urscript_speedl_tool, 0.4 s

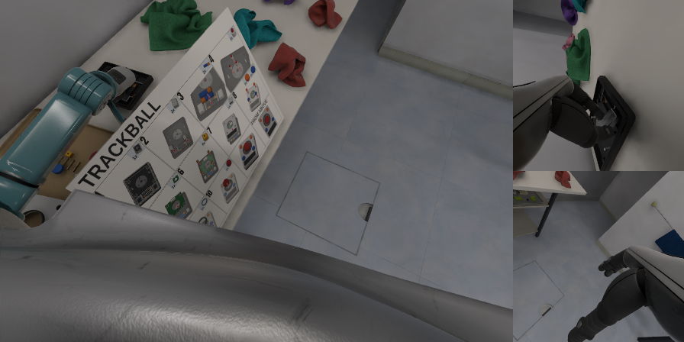R 482 373 154, 0 100 0, 26 0 97, 96, tips 15 -12 123, 21 106 124, 4 106 125. L -379 521 468, -54 80 26, -39 3 -92, 6, tips 16 -32 124, 15 -61 125, 7 -45 62. Base. Head 15 66. Camera 562, 0 91 41, 100 0 0

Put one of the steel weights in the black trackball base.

speedl(in_tool([0.000, 0.000, 0.000, 0.00, 0.00, 0.00]), a=5) # right
rq_move(0) # right
set_thumb([0.000, 0.000, 0.000]) # right
set_index([0.000, 0.000, 0.000]) # right
set_middle([0.000, 0.000, 0.000]) # right
speedl(in_tool([0.011, 0.001, 0.015, 0.00, 0.00, 0.00]), a=5) # left
rq_move(255) # left
set_thumb([0.000, 0.000, 0.000]) # left
set_index([0.000, 0.000, 0.000]) # left
set_middle([0.000, 0.000, 0.000]) # left
set_base([0.000, 0.000, 0.000])
set_head([0.00, 0.00])
